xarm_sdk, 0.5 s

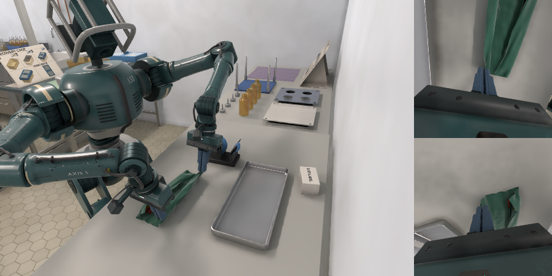R 484 -169 929, -4 24 -97, -99 -14 0, 2. L 435 63 927, 3 -24 -97, -99 -15 1, 2. Base. Camera 933 -485 1440, -57 67 -48, 77 63 -5
right.set_servo_cartesian([483.9, -168.7, 928.6, 179.8, 14.1, -81.8])
right.set_gripper_position(14)
left.set_servo_cartesian([434.8, 62.6, 926.8, 179.6, -14.2, -81.4])
left.set_gripper_position(15)
base.move(0.0, 0.0, 0.0)

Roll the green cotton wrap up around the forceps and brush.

right.set_servo_cartesian([441.9, -176.9, 946.0, 183.3, 14.6, -81.0])
right.set_gripper_position(26)
left.set_servo_cartesian([395.3, 54.9, 942.6, 183.4, -14.2, -82.3])
left.set_gripper_position(26)
